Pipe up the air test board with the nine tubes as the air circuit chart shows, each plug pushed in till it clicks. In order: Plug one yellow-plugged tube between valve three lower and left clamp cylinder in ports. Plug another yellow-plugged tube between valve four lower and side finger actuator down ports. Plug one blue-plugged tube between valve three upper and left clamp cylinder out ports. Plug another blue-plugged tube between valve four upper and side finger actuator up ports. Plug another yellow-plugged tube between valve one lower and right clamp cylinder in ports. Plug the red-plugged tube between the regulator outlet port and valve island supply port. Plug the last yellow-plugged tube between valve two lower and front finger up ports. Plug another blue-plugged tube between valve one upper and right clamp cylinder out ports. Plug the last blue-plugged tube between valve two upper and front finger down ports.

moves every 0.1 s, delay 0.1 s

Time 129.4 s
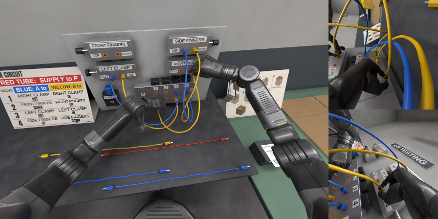C548 R533589388451557565423436498002t514534624i517557625m507545563r490543556l478542551e596597290 L490633379488569571401500483003t514466624i516442626m506455562r490457556l478458551e420612287 E500548

L499500502500502500500
L499500504500503500500
L498500506500503500500
L498500506
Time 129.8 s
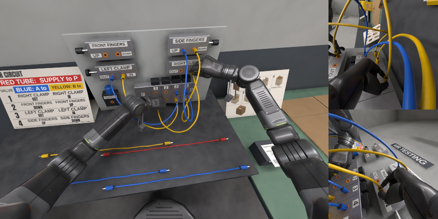C548 R533589388451557566423436498002t514534624i517557625m507545563r490543556l478542551e596597290 L490634380490569571401500486003t514466624i516442626m506455562r490457556l478458551e420611287 E500548

L498499506
L498499505
L498499504
L498499503
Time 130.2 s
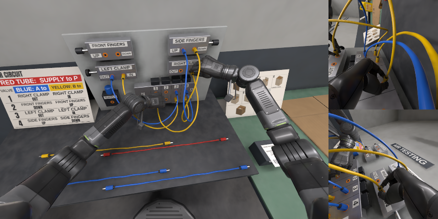C548 R533589388451557566423436498002t514534624i517557625m507545563r490543556l478542551e596597290 L490634382491569571401500487003t515466624i516442625m506455562r490457556l478458551e420610289 E500548

L498499503t501485495i502515495
Lt501482494i502517493
Lt502479493i503520492
Lt502477491i504522490
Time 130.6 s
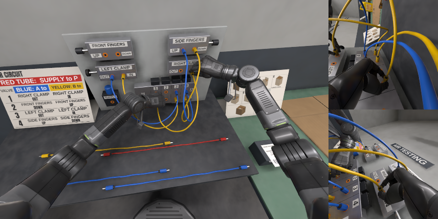C548 R533589389451557566423436498002t514534624i517557625m507545563r490543556l478542551e596597290 L490634383491570571401500487003t515466624i516442625m506455562r490457556l478458551e420609290 E500548

Lt503474490i505524489
R500499503t506537481i507465479 L498499503t504463481i507535480m500500501
R500499506t507540478i508462476 L497499507t505460479i506538477
R500499507t507541478 L496499509t506460478
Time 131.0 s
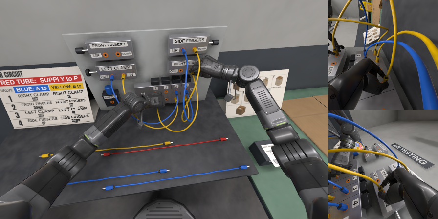C548 R533589389451557565423436498002t514534624i517557625m507545563r490543556l478542551e596597290 L489634383491570571401500487002t514465624i516442625m507455563r490457556l478458551e420609290 E500548

Li508538476
Rt506540478 Li508539476
hold
hold
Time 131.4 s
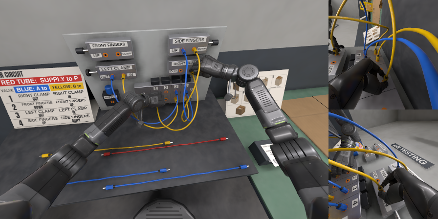C548 R533588390450557565423436498002t514535624i516557625m507545563r490543556l478542551e595597291 L489633385491570571401500487001t514464624i516442625m507455563r490457556l478458551e420609291 E500548

hold
R500500508 L497499507
R500500510 L496499510
R499500512 L496499512
R499501513e497496506 L495500513
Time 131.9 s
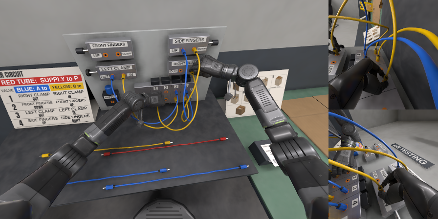C548 R533588390450557565423436498002t514535624i516557625m507545563r490543556l478542551e595597292 L489633385491570571401500487001t515464624i516442625m507455563r490457556l478458551e420608292 E500548

R499501513e497496506 L495500514
R499501511e498497504 L496500512
R499501512 L496500511
hold
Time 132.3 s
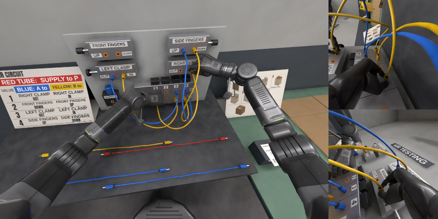C548 R533588392450557565423436498002t515534624i517557625m507545563r490543556l478542551e594596294 L489633387491570571401500487001t516464624i516442625m507455563r490457556l478458551e420608294 E500548

hold
R499500504 L498500504
R499499498 L499500498
R500499496 L500500496
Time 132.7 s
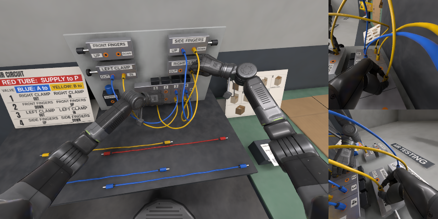C548 R533588392450557565423436498002t515534624i517557625m507545563r490543556l478542551e594596294 L489633387491570571401500487001t515464624i516442625m507455563r490457556l478458551e421608294 E500548

R500499496 L500499496
R500498497
L499499497t506467484i507534482m500500499l500500499
Rt508537481i508464478 Lt505475489i505527487m500499498r499499498
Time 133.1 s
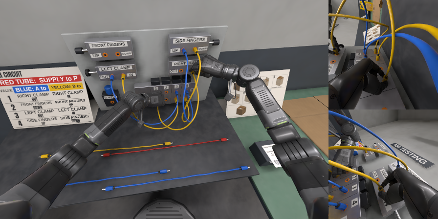C548 R533588389451557566423436498001t513535624i516557625m507545563r490543556l478542551e597597289 L489633384491569571401500487001t514464623i516442625m507455563r490457556l478458551e420609290 E500548

Rt508538480i508463477 Lt504480492i504522490
R500498497t508540478i508461475 Lt505476490i505526488r500499499
Rt504522492i504478491 Lt502487496i502514495m500500501
Rt499500500i499500500 Lt500499500i499500500m500501501r500500501
Rt500499500i500501500 Lt500501500i500499500
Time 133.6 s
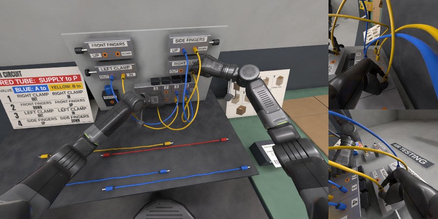C549 R533588389451557566423436498002t513534624i516557625m507545563r490543556l478542551e597597289 L489633384491569571401501487002t514465624i516441626m507454561r490456555l478458550e420609289 E500548

Rt500499500i500501500 Lt500501500i500499500
Rt501499499i500501499 Lt501501499i500499499
Rt501498499i500502499 Lt501502499i500498499
Rt502493499i500508499m500498503r500498504l500499503 Lt501507500i499493500m500501504r500501502l500500503
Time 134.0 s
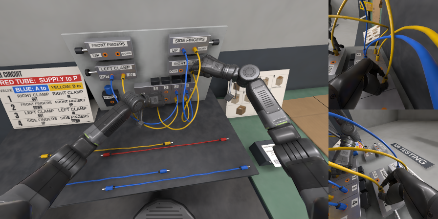C548 R533588389451557566423436498006t512532624i516560626m507545563r490543556l478542551e597597289 L489633384491569571401500487005t513467624i516439626m507455562r490457555l478458550e420609290 E500548

Rt502494501i499508500m500499503r500499504 Lr501503504l500501503
Rt501496501i499505500m500499508r500498507l501498506 Lt501504501i500496500m500501508r501504506l501501505
Rt501500501m500500508 Lm500500505r500502506l501502506
R502495496i500499500m500500506r500500504l500500503 L500494496i500501500
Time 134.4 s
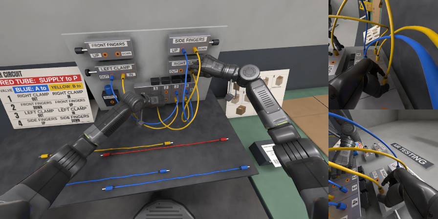C548 R533588389451557566423436498015t514526624i515567625m507544566r490542560l478540554e597597289 L489633384491569571401500487014t514473624i515432626m507456567r490459559l478459553e420609290 E500548

R509488491r500500502l500500502 L501485490m500500502r499499503
R515483487m499500502r500500502l500500502 L501478486m500500502r500500502l501501502
R517481486 L501475484r500500502l500500501
R513485489m500500502r500500502 L501480487m499500502r500500502l500500501
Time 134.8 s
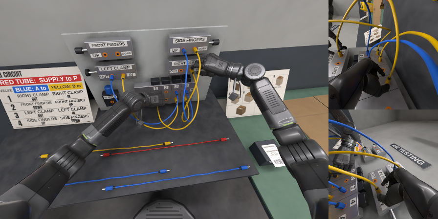C548 R537584386451557566423436498013t515527625i515567625m507544572r490541564l478539558e600596287 L490629381491569571401500487014t515473624i515433626m507456571r490460564l478461558e419609289 E500548

Rr500499501l501500501 Lm499500502l500500501
R500497498m500500501 L499497499
Lm500500502
hold
